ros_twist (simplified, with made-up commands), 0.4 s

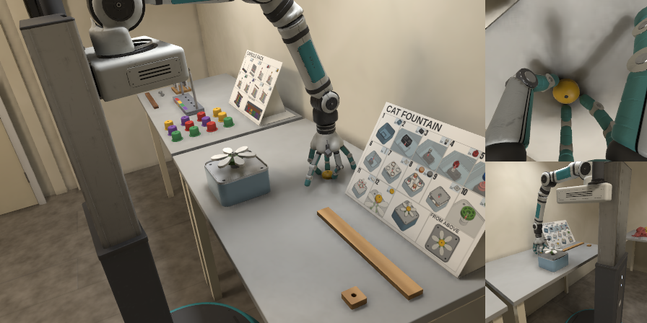R 597 -46 19, 0 0 -100, 0 100 0, 45, tips 0 -31 147, 112 -36 130, 18 24 147, -18 25 147, -86 -28 147. Base. Camera -122 -983 686, 36 82 -45, 87 -46 -14

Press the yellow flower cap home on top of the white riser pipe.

twist: {linear: {x: -0.001, y: 0.000, z: -0.006}, angular: {x: 0.00, y: 0.00, z: 0.00}}
gripper: {position: 0.045}
thumb: {thumb_x: 0.000, thumb_y: 0.000, thumb_z: 0.000}
index: {index_x: 0.000, index_y: 0.000, index_z: 0.000}
middle: {middle_x: 0.000, middle_y: 0.000, middle_z: 0.000}
ring: {ring_x: 0.000, ring_y: 0.000, ring_z: 0.000}
little: {little_x: 0.000, little_y: 0.000, little_z: 0.000}
cmd_vel: {linear: {x: 0.000, y: 0.000}, angular: {z: 0.000}}
